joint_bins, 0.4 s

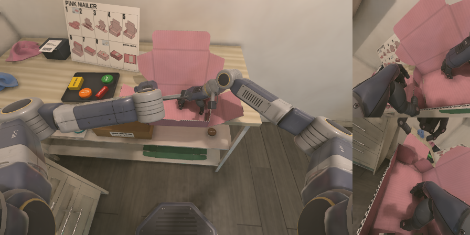R joints 34 63 -83 72 85 -56 -40, 547 -65 16, 1 1 -100, 35 94 1, 78, tips 15 -1 124, 21 93 125, 4 92 124, -13 94 121, -28 95 107. L joints 28 71 -91 112 20 -99 90, 495 85 132, 23 5 -97, -94 -23 -24, 34, tips 15 -13 109, 15 -80 110, 6 -44 75, -10 -40 66, -21 -39 60. Torso joints 585. Base. Head 0 55. Camera 102 1 595, 57 0 -82, 0 -100 0

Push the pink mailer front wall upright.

128 128 128 128 128 128 128 202 128 128 128 128 128 128 128 128 128 128 128 128 128 128 128 94 116 139 96 121 87 161 90 128 128 128 128 128 128 128 128 128 128 128 128 128 128 128 128 128 128 128 128 128
